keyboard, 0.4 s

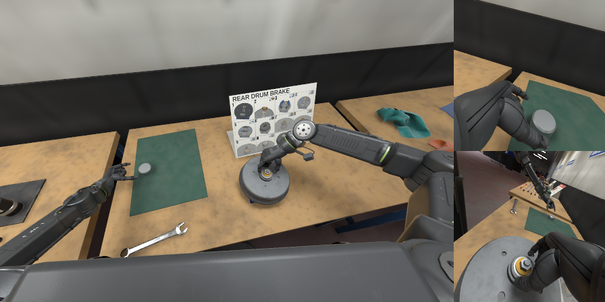R 159 527 279, -1 96 -27, -100 -1 0, 29, tips 13 11 105, 12 68 105, 5 37 63, -8 33 55, -18 33 50. L -412 583 311, 61 58 54, 67 0 -74, 51, tips 12 4 104, 13 -83 105, 6 -37 62, -8 -34 56, -18 -33 50. Base. Head -3 54. Camera 650, 0 81 58, 100 0 0

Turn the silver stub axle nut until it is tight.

R> w1 q11 x9 thumb -1 7 0 index 0 -8 0 L> x1
